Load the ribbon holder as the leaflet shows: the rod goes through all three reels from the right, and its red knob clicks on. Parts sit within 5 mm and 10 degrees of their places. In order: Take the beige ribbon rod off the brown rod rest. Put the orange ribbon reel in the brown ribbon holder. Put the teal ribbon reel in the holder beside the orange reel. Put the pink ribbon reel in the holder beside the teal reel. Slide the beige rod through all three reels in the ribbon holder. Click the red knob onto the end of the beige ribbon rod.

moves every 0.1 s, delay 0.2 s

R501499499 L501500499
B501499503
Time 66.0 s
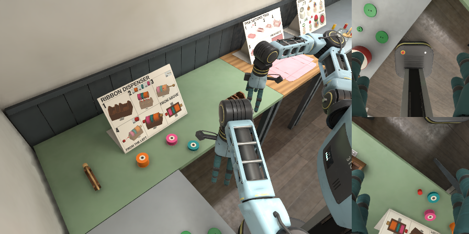C545 R581660437499600499477499403112t519434631i519566631m481566631r481434631e653612462 L536651351501600500522499597112t519566631i519434631m481434631r481566631e550616278

B503495509
B505491518
B508486528
B511482536
B514477544
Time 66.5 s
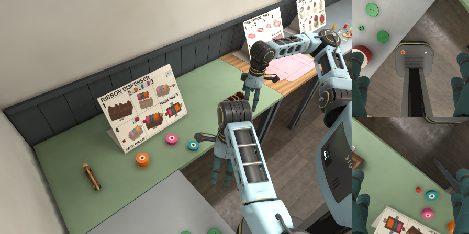C545 R576660437499600499481499402112t519434631i519566631m481566631r481434631e648612465 L534651349501600500518499598112t519566631i519434631m481434631r481566631e551616278

B516474552
L501499499 B519471560
B521468566
B522465571
B524464575
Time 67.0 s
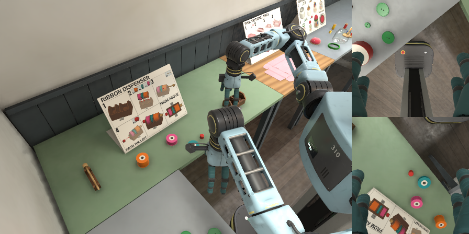C545 R552660437499600499500499400112t519434631i519566631m481566631r481434631e620612477 L528651342501600501499499600112t519566631i519434631m481434631r481566631e557616275

B525462578
B526461580
B526460581
B526460581
B526461580
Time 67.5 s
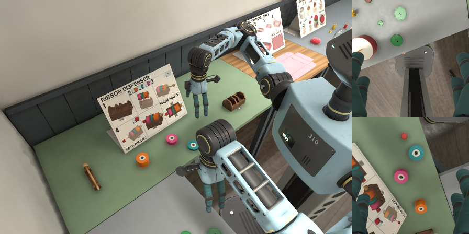C545 R513660426500600499531499405112t519434631i519566631m481566631r481434631e561612485 L520651328500600501468500595112t519566631i519434631m481434631r481566631e570616274

B526462578
B524464575
B522466571
B521468565
R503499500 B519471559
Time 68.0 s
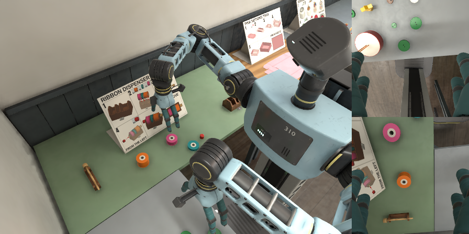C545 R485660408500600499555499417112t519434631i519566631m481566631r481434631e520612479 L517651316500600501444500583112t519566631i519434631m481434631r481566631e579616276

B516474553
B514478545
B511482537
B508486528
B505490519
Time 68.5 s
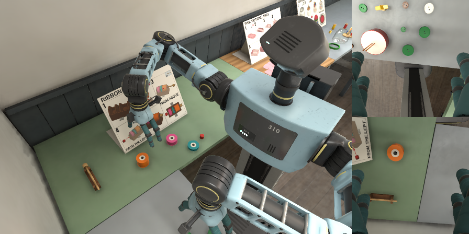C545 R466660388500600499572499430112t519434631i519566631m481566631r481434631e482612463 L518651305500600501428500569112t519566631i519434631m481434631r481566631e588616280

B503495509
hold
hold
hold
hold
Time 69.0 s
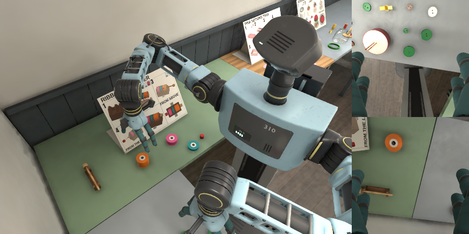C545 R464660385500600499574499433112t519434631i519566631m481566631r481434631e476612460 L518651303500600501425499566112t519566631i519434631m481434631r481566631e589616281

hold
R498502503500502500500t500507500i500493500m500493500r500507500
R494505506500506501500t500512500i500488500m500488500r500512500
R487512512500512501500t500511500i500489500m500489500r500511500e498524506
R479519518501518501500t500511499i500489499m500489499r500511499e501524510
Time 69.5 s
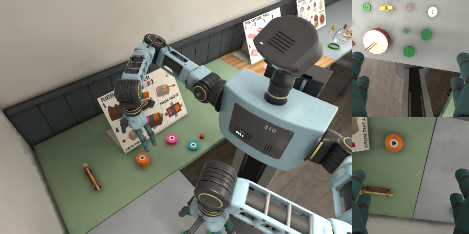C545 R463660385500600499573499432107t519438631i519562632m481562632r481438632e476613460 L518651303500600501425500566112t519566631i519434631m481434631r481566631e589616281

R471526524501524501500t500511500i500489500m500489500r500511500e508507512
R465530528502528502500t500511500i500489500m500489500r500511500
R465530528502533502500t500512500i500488500m500488500r500512500
R466528524502536502500t500512500i500489500m500489500r500511500
R469525515503540502500t500505500i500489500m500489500r500511500
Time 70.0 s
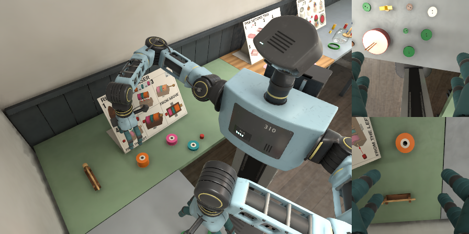C545 R452670393499600500550500413072t519457631i519545631m481545631r481455631e478617464 L518651303500600501425499566112t519566631i519434631m481434631r481566631e589616281

R472522507503542502500t500505500i500495500m500495500r500505500
R474519502504544502500t500501500i500499500m500499500r500501500
R475517499503545501500t500507499i500492499m500492499r500508499
R476517499503546501500t500501500i500499500m500499500r500501500
R476517499503546501500t500506499i500490498m500490498r500510498
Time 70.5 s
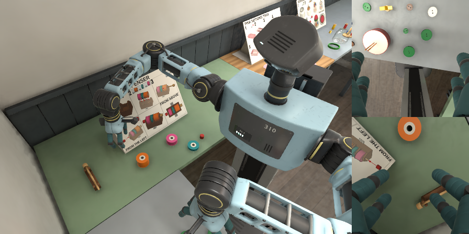C545 R439680397500600505487505401050t519467631i519534631m481534631r481466631e475626462 L518651303500600501425499566112t519566631i519434631m481434631r481566631e589616281

R475517498504546501500t500498500i500501500m500501500r500499500
R474517497504546501500e490538471
R473517497504546501500e490522473
R473516497503546501500e490514474
R474513498502546500500
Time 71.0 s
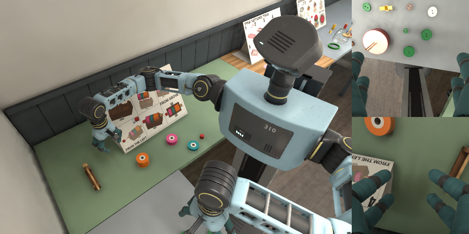C545 R427688396505600508429509430047t519468631i519531631m481531631r481469631e470647452 L518651303500600501425499566112t519566631i519434631m481434631r481566631e589616281

R475511497501546499500
R477510497500546498500
R479509496499546498500
R480508497499545498500
R481508498499545498500
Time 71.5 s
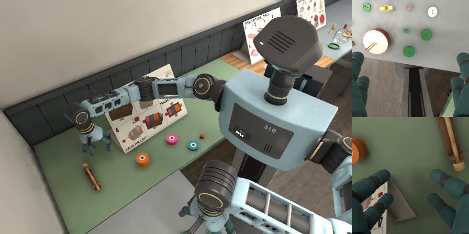C545 R416693395513599504401513489048t519467631i519532631m481532631r481468631e467652441 L518651303500600501425500566112t519566631i519434631m481434631r481566631e589616281

R481508499499546498500
R482507500498546498500
R482507501498546498500
R482507501498546497500
R482508502498546497500
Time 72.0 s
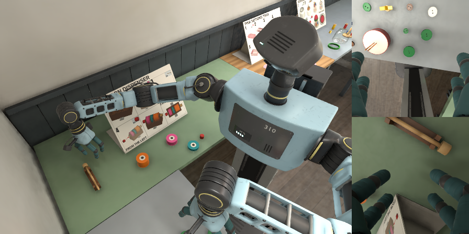C545 R409696393516599494413517546048t519467631i519532631m481532631r481468631e466653436 L518651303500600501425499566112t519566631i519434631m481434631r481566631e589616281

R484508502498546497500
R485508503498546498500
R486508504498546498500
R487508504498545498500
R488508504498545497500e503503506
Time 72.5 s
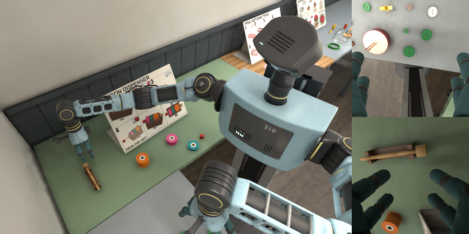C545 R401700394512597481461522589048t519467631i519532631m481532631r481468631e466654432 L518651303500600501425499566112t519566631i519434631m481434631r481566631e589616281

R489508504498545497500
R490508504498545497500
R492508503498545498500
R493508502498545498500
R494509502498543498500
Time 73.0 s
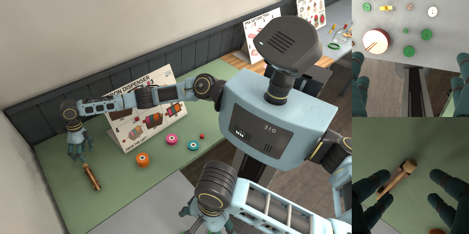C545 R395704395501596473525525594048t519467631i519532631m481532631r481468631e467656435 L518651303500600501425499566112t519566631i519434631m481434631r481566631e589616281

R495510501498539497500
R496512500498531498500
R498513499499522499500
R499512499500513499500
R500509499500506500500
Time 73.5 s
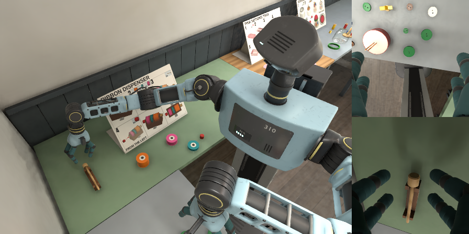C545 R391709396490596473572526565048t519467631i519532631m481532631r481468631e470661438 L518651303500600501425499566112t519566631i519434631m481434631r481566631e589616281

hold
hold
R502500500
hold
hold
hold
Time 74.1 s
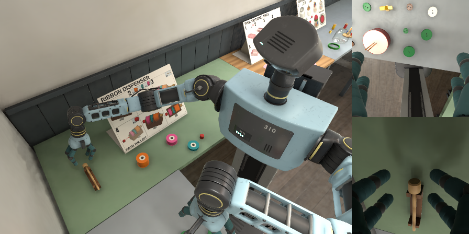C545 R391712396488596474577525559048t519467631i519532631m481532631r481468631e470662437 L518651303500600501425500566112t519566631i519434631m481434631r481566631e589616281

hold
hold
R503498500
R503497500
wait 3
R502503500
R502508500
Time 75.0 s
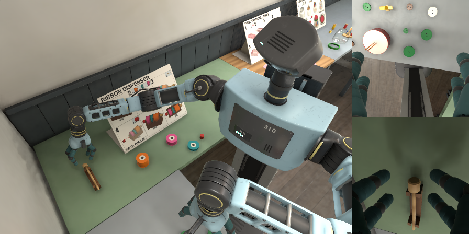C545 R391712396488596474577525559048t519467631i519532631m481532631r481468631e471662437 L518651303500600501425500566112t519566631i519434631m481434631r481566631e589616281

R501516499
R501521498
R501519498
R501513499500500500500
R502507500
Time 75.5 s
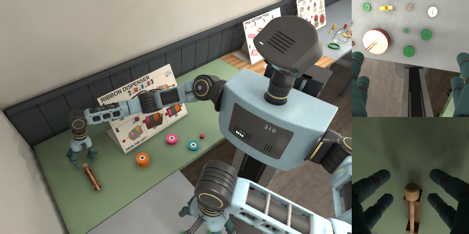C545 R391718395488596474577525559048t519467631i519532631m481532631r481468631e471664435 L518651303500600501425500566112t519566631i519434631m481434631r481566631e589616281

hold
hold
hold
hold
Rm500489501r500511501
Rm500492502r500508502
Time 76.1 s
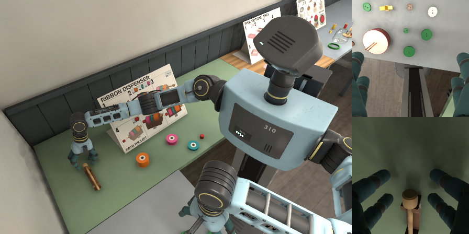C545 R391720395488596474577525559048t519467631i519532631m481532631r481468631e471665435 L518651303500600501425500566112t519566631i519434631m481434631r481566631e589616281

Rm500491502r500509502
Rm500490500r500510500
Rm500488499r500512499
Rm500488498r500512498
Rm500488498r500512498
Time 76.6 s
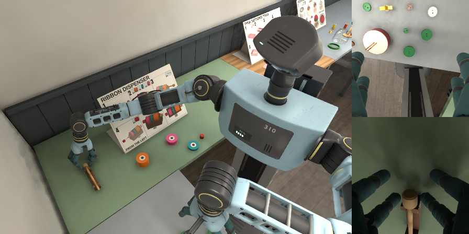C545 R391720395488596474577525559048t519467631i519532631m481518633r481482633e471665435 L518651303500600501425500566112t519566631i519434631m481434631r481566631e589616281

Rm500487497r500513497
hold
hold
R501495500
R501490500
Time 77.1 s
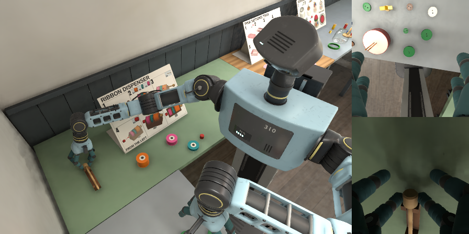C545 R391720395488596474577525559048t519467631i519532631m481516633r481483634e471665435 L518651303500600501425500566112t519566631i519434631m481434631r481566631e589616281

R502482500
R502475501500499500500
R504470500500495500500
R506468500500491500500
R511470498501482500500
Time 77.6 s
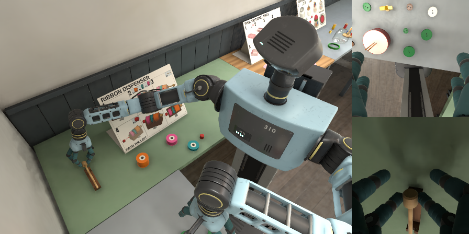C545 R391713395489596474576525560048t519467631i519532631m481516634r481483634e470663436 L518651303500600501425500566112t519566631i519434631m481434631r481566631e589616281

R516473495502473501500
R520476493502464501500
R523479491502458501500
R525481490502455500500
R526482490503454500500
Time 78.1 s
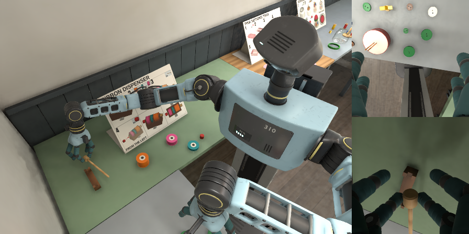C545 R397702393498597474546524585048t519467631i519532631m481516634r481483634e469660438 L518651303500600501425500566112t519566631i519434631m481434631r481566631e589616281

R527482490503454500500
R529483490503453501500
R530482490503453501500
R531482490503453501500e496491499
R532482490502453500500e495485503
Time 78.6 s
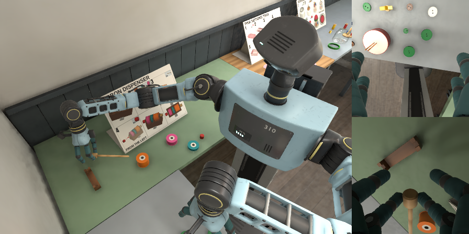C545 R409695388511598482482520596048t519467631i519532631m481516634r481483634e468657437 L518651303500600501425500566112t519566631i519434631m481434631r481566631e589616281

R532483491502454500500e495480507
R533483492501454501500e496479510
R534483494501454501500e497479511
R536482495500453501500e499484510
R536482495499453501500e500487509
